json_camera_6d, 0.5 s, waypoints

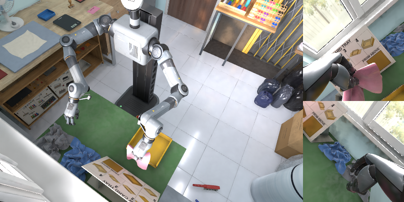R -508 128 1235, -13 66 74, -26 70 -66, 32, tips 17 22 124, 26 71 125, 6 71 125, -13 41 67. L -78 301 1044, -12 59 80, 55 -63 54, 0, tips 17 -33 124, 24 -49 124, 6 -49 124, -14 -43 57. Base. Camera 1274, 8 -53 -84
{"right": {"position": [-0.508, 0.128, 1.235], "rotation": [0.956, 0.281, -0.080, -0.262, 0.700, -0.665], "gripper": 0.032, "thumb": [0.017, 0.022, 0.124], "index": [0.026, 0.071, 0.125], "middle": [0.006, 0.071, 0.125], "ring": [-0.013, 0.041, 0.067]}, "left": {"position": [-0.078, 0.301, 1.044], "rotation": [-0.825, -0.507, 0.249, 0.552, -0.631, 0.544], "gripper": 0.000, "thumb": [0.017, -0.033, 0.124], "index": [0.024, -0.049, 0.124], "middle": [0.006, -0.049, 0.124], "ring": [-0.014, -0.043, 0.057]}, "base": [0.000, 0.000, 0.000]}

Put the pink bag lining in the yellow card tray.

{"right": {"position": [-0.508, 0.128, 1.235], "rotation": [0.956, 0.281, -0.080, -0.262, 0.700, -0.665], "gripper": 0.032, "thumb": [0.017, 0.022, 0.124], "index": [0.025, 0.071, 0.125], "middle": [0.006, 0.071, 0.125], "ring": [-0.013, 0.041, 0.067]}, "left": {"position": [-0.092, 0.340, 1.071], "rotation": [-0.825, -0.508, 0.248, 0.552, -0.628, 0.549], "gripper": 0.000, "thumb": [0.019, -0.053, 0.116], "index": [0.023, -0.038, 0.120], "middle": [0.006, -0.039, 0.119], "ring": [-0.013, -0.043, 0.057]}, "base": [0.000, 0.000, 0.000]}
